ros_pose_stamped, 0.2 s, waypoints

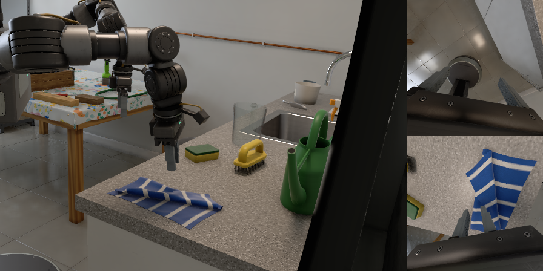R 533 -535 87, 18 12 -98, -42 -89 -18, 26. L 451 -70 99, 0 0 -100, 0 -100 0, 110. Camera 324 -1377 437, 30 90 -30, 95 -29 9
right_pose: {position: {x: 0.5334, y: -0.5345, z: 0.0873}, orientation: {x: -0.969, y: 0.225, z: -0.073, w: 0.076}}
right_gripper: {position: 0.0259}
left_pose: {position: {x: 0.4514, y: -0.0702, z: 0.0986}, orientation: {x: -1.000, y: 0.000, z: 0.000, w: 0.000}}
left_gripper: {position: 0.1100}

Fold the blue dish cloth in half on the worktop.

right_pose: {position: {x: 0.5727, y: -0.5348, z: 0.0845}, orientation: {x: -0.985, y: 0.160, z: -0.046, w: 0.038}}
left_pose: {position: {x: 0.4515, y: -0.0705, z: 0.0987}, orientation: {x: -1.000, y: 0.000, z: 0.000, w: 0.000}}
